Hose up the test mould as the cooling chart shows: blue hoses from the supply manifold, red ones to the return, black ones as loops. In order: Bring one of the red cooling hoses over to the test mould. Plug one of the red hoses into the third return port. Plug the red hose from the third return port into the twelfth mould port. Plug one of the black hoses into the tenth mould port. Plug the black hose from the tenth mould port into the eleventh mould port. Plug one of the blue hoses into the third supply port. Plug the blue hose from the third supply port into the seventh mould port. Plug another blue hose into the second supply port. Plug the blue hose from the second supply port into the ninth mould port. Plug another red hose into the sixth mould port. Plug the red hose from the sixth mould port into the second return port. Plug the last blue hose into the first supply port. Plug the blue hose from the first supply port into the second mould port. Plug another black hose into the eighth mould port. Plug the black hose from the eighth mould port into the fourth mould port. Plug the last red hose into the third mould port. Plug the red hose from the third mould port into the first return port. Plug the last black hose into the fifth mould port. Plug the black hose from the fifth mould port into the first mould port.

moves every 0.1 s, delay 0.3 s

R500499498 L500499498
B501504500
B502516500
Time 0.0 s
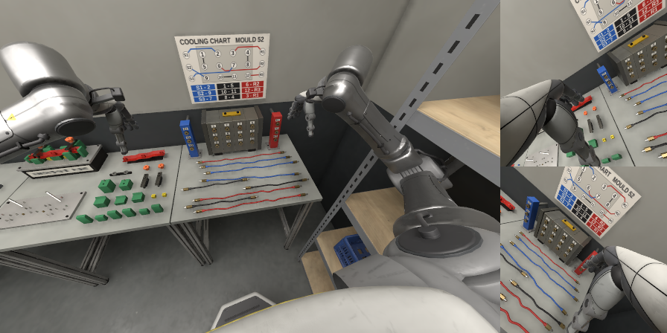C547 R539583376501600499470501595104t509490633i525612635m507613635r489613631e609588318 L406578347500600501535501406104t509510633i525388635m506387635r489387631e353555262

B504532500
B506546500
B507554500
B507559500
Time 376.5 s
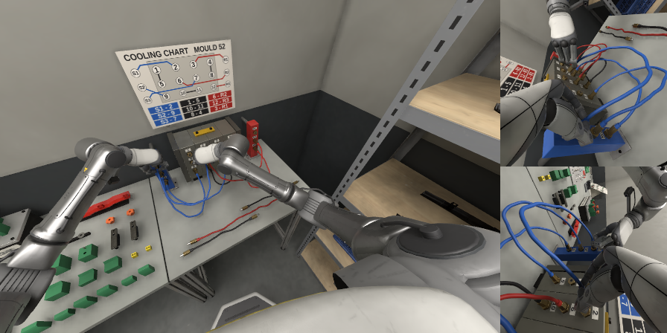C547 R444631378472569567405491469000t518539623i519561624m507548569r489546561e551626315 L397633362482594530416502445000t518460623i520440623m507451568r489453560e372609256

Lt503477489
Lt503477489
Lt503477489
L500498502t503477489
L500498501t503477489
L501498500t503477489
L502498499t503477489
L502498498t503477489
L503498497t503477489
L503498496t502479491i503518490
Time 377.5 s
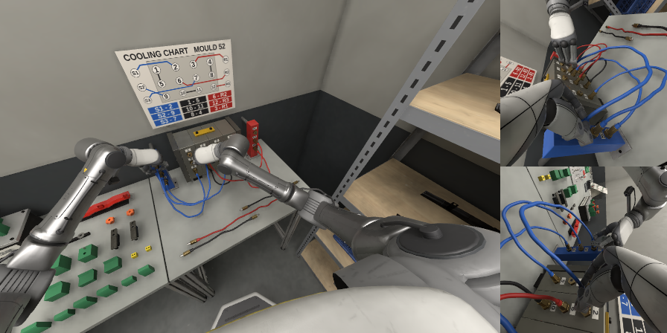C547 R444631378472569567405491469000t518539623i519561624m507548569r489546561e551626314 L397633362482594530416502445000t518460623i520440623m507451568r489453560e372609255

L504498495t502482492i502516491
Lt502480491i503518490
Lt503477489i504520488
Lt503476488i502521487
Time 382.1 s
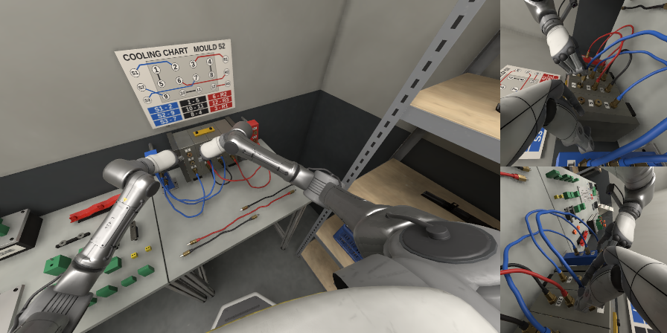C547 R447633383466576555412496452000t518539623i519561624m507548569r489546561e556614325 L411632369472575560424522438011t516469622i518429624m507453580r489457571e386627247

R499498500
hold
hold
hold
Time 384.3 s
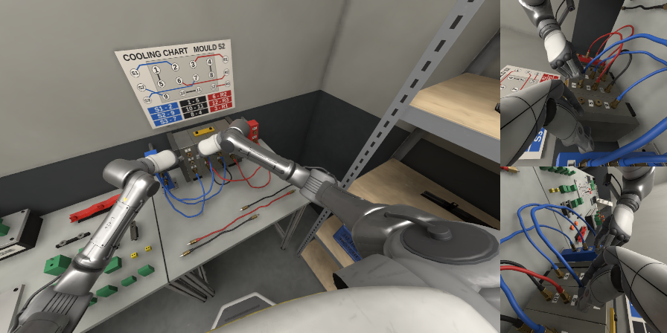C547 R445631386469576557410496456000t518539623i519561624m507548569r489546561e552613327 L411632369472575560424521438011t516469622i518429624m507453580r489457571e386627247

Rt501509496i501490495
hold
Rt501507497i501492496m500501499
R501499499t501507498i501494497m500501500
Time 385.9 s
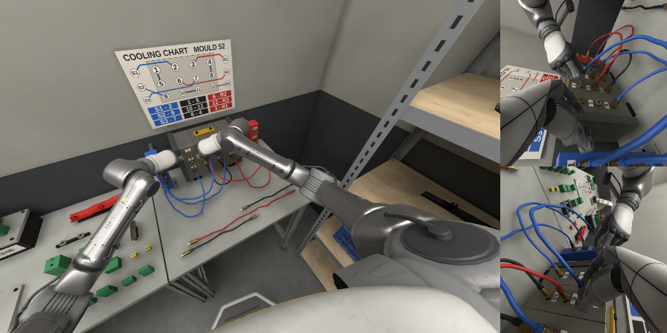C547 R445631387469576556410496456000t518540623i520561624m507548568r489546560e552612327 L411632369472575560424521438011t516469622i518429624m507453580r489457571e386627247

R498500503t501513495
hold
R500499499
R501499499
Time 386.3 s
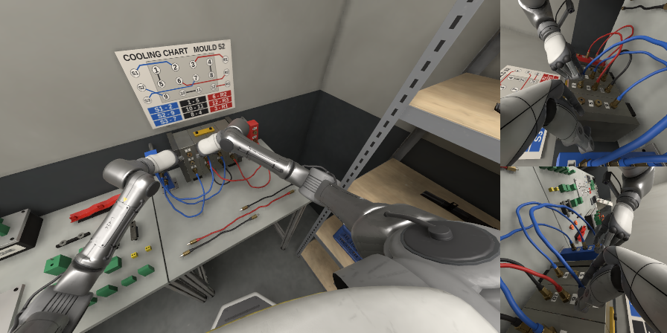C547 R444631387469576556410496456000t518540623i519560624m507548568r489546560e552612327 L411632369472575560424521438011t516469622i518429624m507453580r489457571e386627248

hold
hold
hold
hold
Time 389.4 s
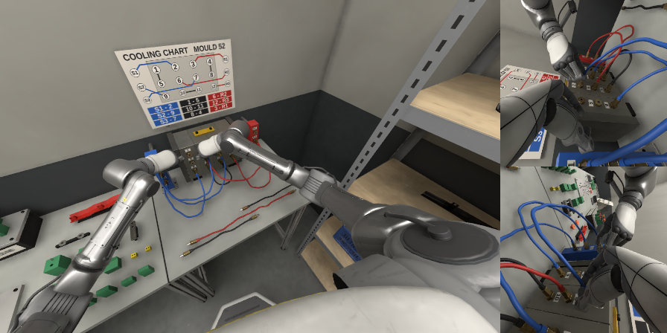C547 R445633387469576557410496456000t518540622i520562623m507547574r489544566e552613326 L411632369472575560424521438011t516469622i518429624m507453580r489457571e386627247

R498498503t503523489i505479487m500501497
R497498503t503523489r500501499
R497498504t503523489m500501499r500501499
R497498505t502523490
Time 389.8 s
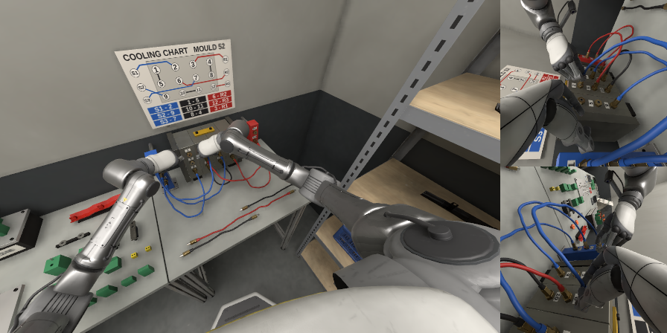C547 R444633387469576556410496456000t518540622i519561623m507547570r489545562e552612327 L411632369472575560424521438011t516469622i518429624m507453580r489457571e386627247

R497498506t502523490
R496498506t502523490
R496498506t502523490
R496498506t502523490
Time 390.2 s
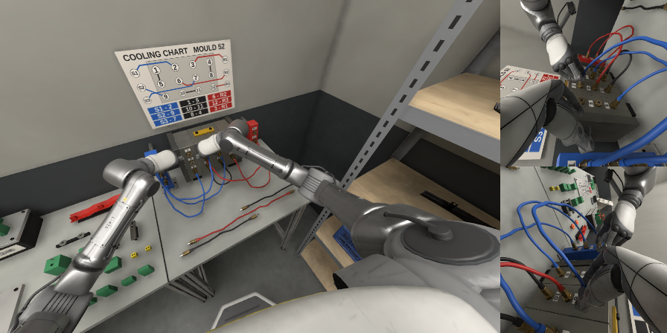C547 R444633388469577556410496456000t518540621i519561622m507548568r489546560e551612327 L411632369472575560424521438011t516469622i518429624m507453580r489457571e386627248

R497498505t502523490
R496498505t502523490
Rt502523490
Rt502523490
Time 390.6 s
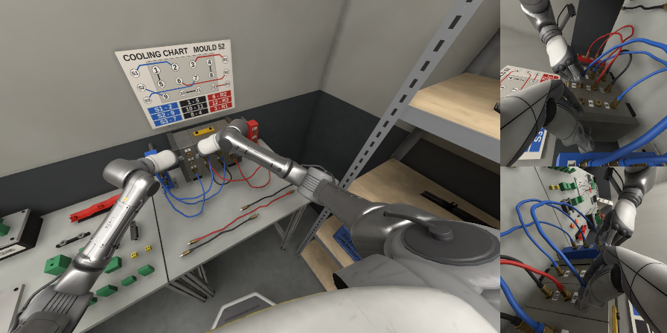C547 R443633389469577556410496456000t518540621i519561622m507548568r489546560e550611328 L411632369472575560424521438011t516469622i518429624m507453580r489457571e386627248

Rt502523490
Rt502523490
Rt502523490
Rt502523490
R497498505t502523490
R497498504t502523490
R498498502t502523490
R499498501t502523490
R499498500t502523490
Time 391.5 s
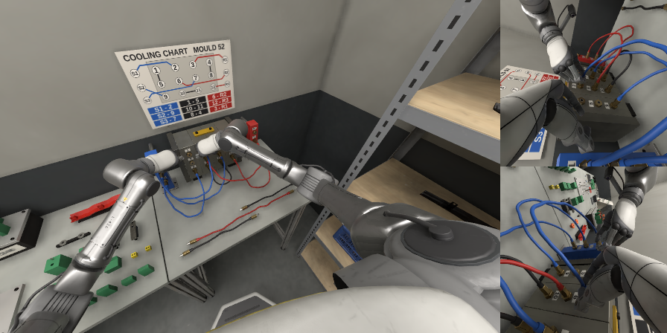C547 R443633389469577556410496456000t518540621i519561622m507548568r489546560e549611328 L411632369472575560424521438011t516469622i518429624m507453580r489457571e386627248

R500498498t502523490
R501498497t502523490
R501498496t502523490
R501498495t502521491i504481489m500501499
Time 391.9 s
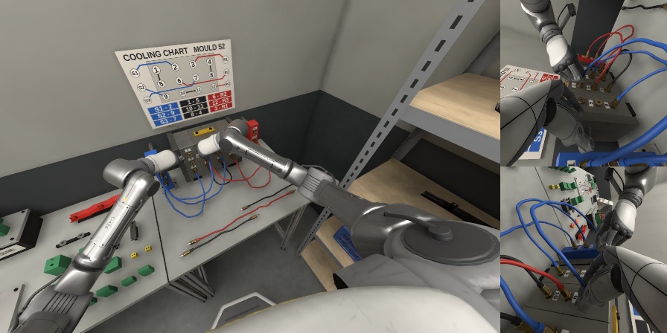C547 R444633388469576557410496456000t518540621i519561622m507548568r489546560e551612327 L411632369472575560424521438011t516469622i518429624m507453580r489457571e386627248

Rt502518493i503484492
Rt502520492i504482490
R502498496t503523490i504480488
Rt503524488i504478486
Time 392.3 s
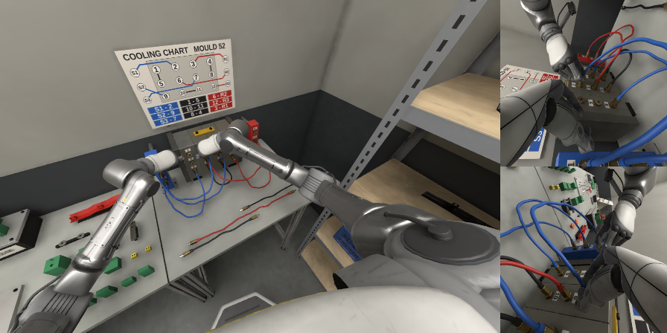C547 R444633387469576557410496456000t518540622i519561623m507549567r489546560e552612326 L411632369472575560424521438011t516469622i518429624m507453580r489457571e386627247

Rt503525488
Rt503524488
Rt503524488
Rt503524488
Rt503524488m500500501
R501498497t501517492i503485491m500499503r500499503
R500498498t500503497i501498497m500499506r500499506
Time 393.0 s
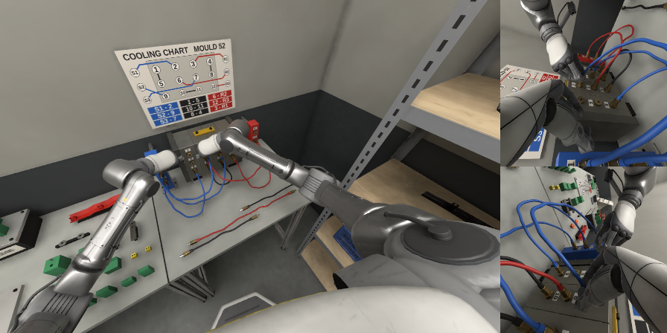C547 R444633387469576557410496456000t518540622i519561623m507549567r489546560e552612326 L411632368472575560424521438011t516469622i518429624m507453580r489457571e386627247

Rt499493500i499507500m500498509r500500508
Rt498492500i498508500m500500508r500499506
Rt499492501i498508501m500500506r500499505
Rt499496500i499503500m500500504r500498504
Rt500499500r500499502
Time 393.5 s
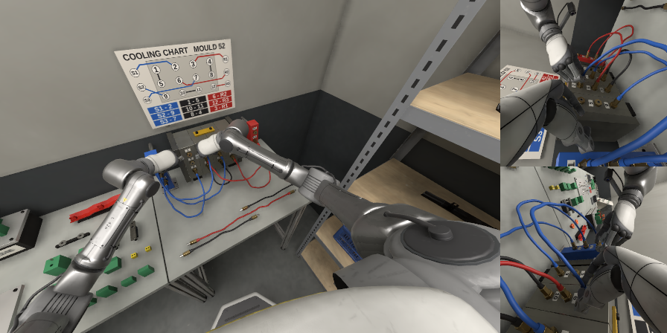C547 R444633387469576556410496456003t517537622i519565623m507547575r489546567e551612327 L411632368472575560424521438011t516469622i518429624m507453580r489457571e386627247

Rt500501500i500499500
hold
hold
R502491497 L502498496500499500500
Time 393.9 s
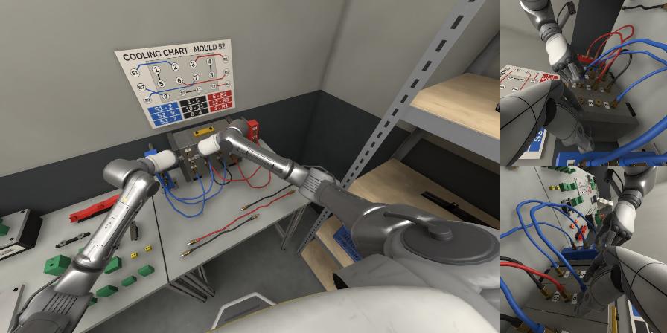C547 R444633387469576557410496456011t517532622i518570623m507547580r489544571e552612327 L411632369472575560424521438011t516469622i518429624m507453580r489457571e386627247

R504483496500501500500 L502497493499498500500t500499500i500501500
R508476495500503500500 L504495490498497500500
R512476494499505500500 L505493488498497500500
R518480493499508499500 L505494487498496499500
R524486494498511498500 L504494487498496499500
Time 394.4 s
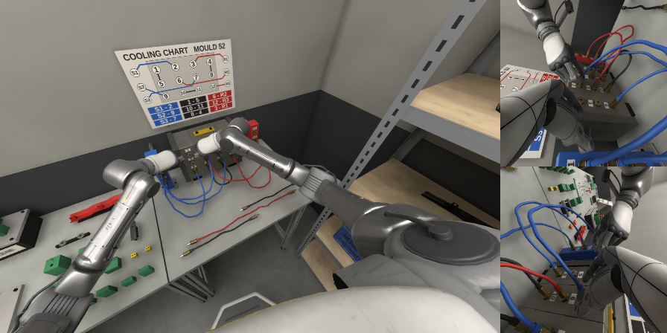C547 R445629387469576557410496456010t517532622i518569623m507547580r489544571e552611327 L412632367472576559425521437011t516469622i518430624m507453580r489457571e387627246

R528491494497513498500 L503494487497496500500
R530493494497514498500 L503494488497496500500
R531495493497514498500 L504494488497496500500
R531496493497515498500e510510490 L505494487498496500500
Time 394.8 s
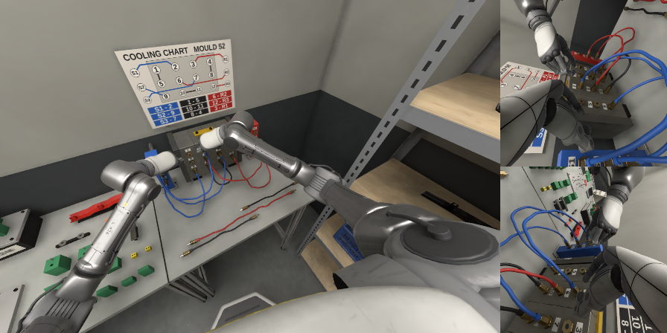C547 R451622385476578558406497466010t517532622i518569623m507547580r489544571e557611327 L413630363470578555429520433010t517468622i518430624m507453580r489457571e388629245

R531497494497515498500 L505494486498496500500
R531499495497515498500 L504494486497496500500
R532504496497515499500 L504493487497496499500
R532508497497515499500 L504494488497496499500
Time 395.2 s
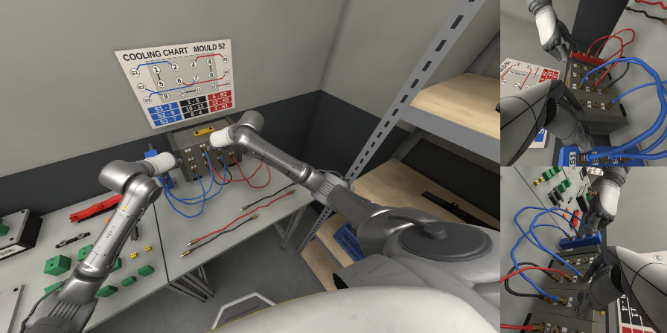C547 R464619383490581558401497486010t517532622i518569623m507547580r489544571e563615323 L414627358467580551433518428010t517468622i518430624m507453580r489457571e389630245

R531511497496515500500 L504495488497496500500
R531512497496515500500 L504495488497496500500
R531512497496515501500 L504494487498496500500
R530512496496515501500 L504494487498496500500
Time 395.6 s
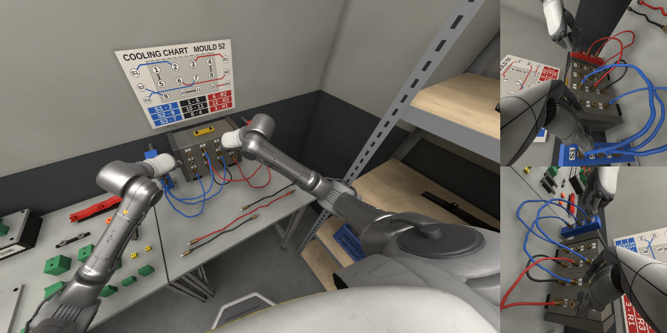C547 R477621381503583555400498507010t517532622i518569623m507547580r489544571e568619318 L416625352465582546437516424010t517468622i518430624m507453580r489457571e390631245

R529513496496515501500e506512483 L503494488498497500500
R529514496497514500500 L502495491498497500500
R529515496497514500500 L502496493498498500500
R530514497496515500500 L502497494498498500500
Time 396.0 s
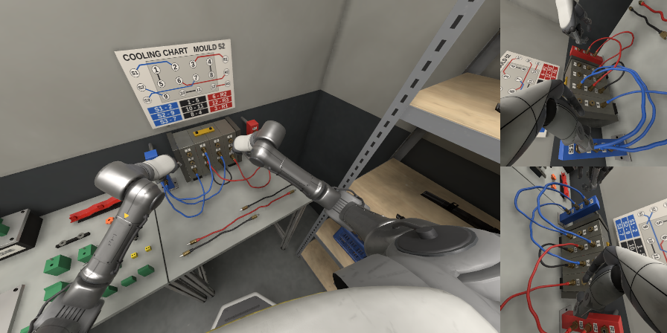C547 R490626380512587549404498528010t517532622i518569623m507547580r489544571e573624311 L417623347463583541441513420010t517468622i518430624m507453580r489457571e392632245

R530515497496515501500
R530517498497515501500
R529520500497514501500
R528521503497514501500
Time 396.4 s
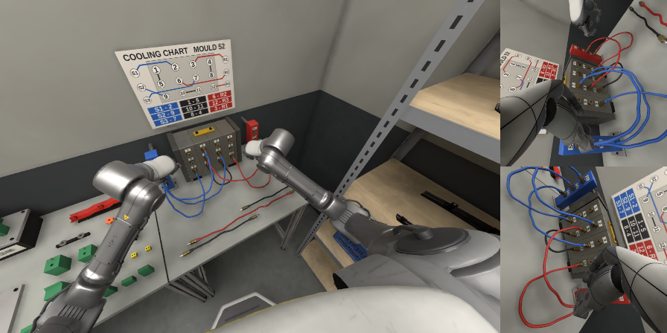C547 R502633379520589540412499547010t517532622i518569623m507547580r489544571e577629304 L418622344461584538444511418010t517468622i518430624m507453580r489457571e392632246

R527523506497513501500
R526524508498513501500
R523522508498512502500
R519517507499510501500
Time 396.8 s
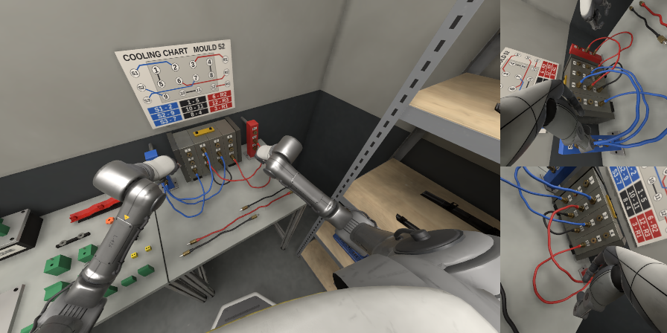C547 R515641380526592531423500564010t517532622i518569623m507547580r489544571e580632297 L418622344461584537445511418010t517468622i518430624m507453580r489457571e392632246

R515513504499507501500
R510509502499505501500
R505504500500503500500
hold
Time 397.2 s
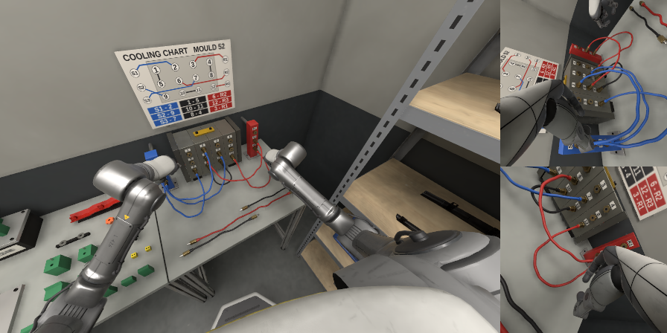C547 R524650383528593523435501576010t517532622i518569623m507547580r489544571e581634292 L418622344461584537445511417010t517468622i518430624m507453580r489457571e392632246

hold
hold
R500499499
R500499500
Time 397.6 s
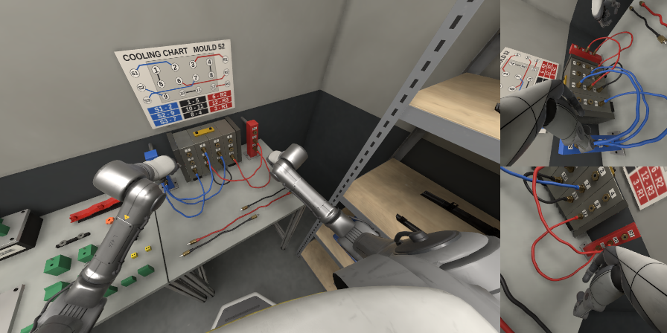C547 R527653384529593521439501579010t517532622i518569623m507547580r489544571e581635291 L418622344461584537445511417010t517468622i518430624m507453580r489457571e392632246

R499499500 L499499498
hold
hold
hold
B501498495
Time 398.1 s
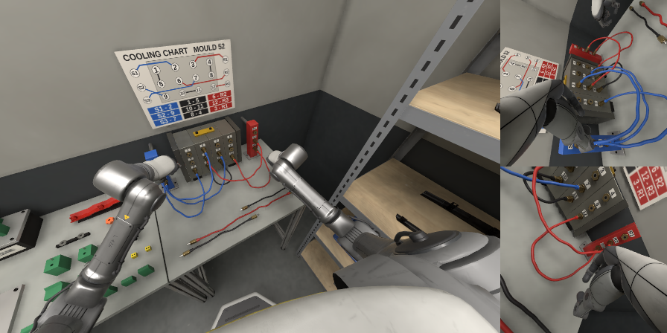C547 R527653384529593521439501579010t517532622i518569623m507547580r489544571e581635291 L418622344461584537445511417010t517468622i518430624m507453580r489457571e392632246

B503494481
B505489463
L503500501500500500500 B507486451
B507485450
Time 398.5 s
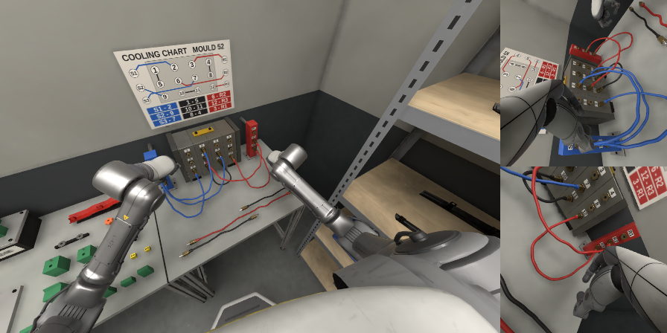C547 R527652385529593522439501579010t517532622i518569623m507547580r489544571e581635292 L418622344461584537445511418010t517468622i518430624m507453580r489457571e392632245

B506488460
B503494479
hold
hold
